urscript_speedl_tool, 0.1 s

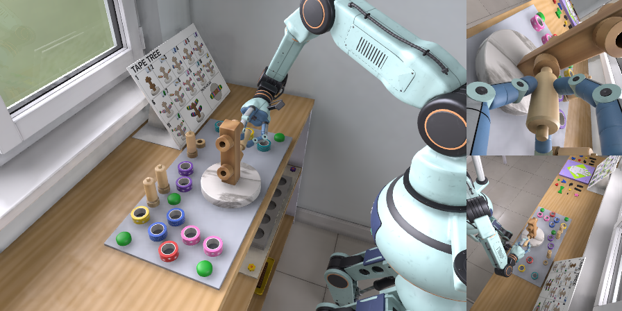R 26 598 801, -37 30 -88, -88 -42 23, 21, tips 0 -17 144, 14 11 144, -19 9 146. Base. Camera 708, 0 63 78, 100 1 0

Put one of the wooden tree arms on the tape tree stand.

speedl(in_tool([0.000, 0.000, 0.000, 0.00, 0.00, 0.00]), a=5)
rq_move(220)
set_thumb([0.000, 0.000, 0.000])
set_index([0.000, 0.000, 0.000])
set_middle([0.000, 0.000, 0.000])
set_base([0.000, 0.003, 0.01])
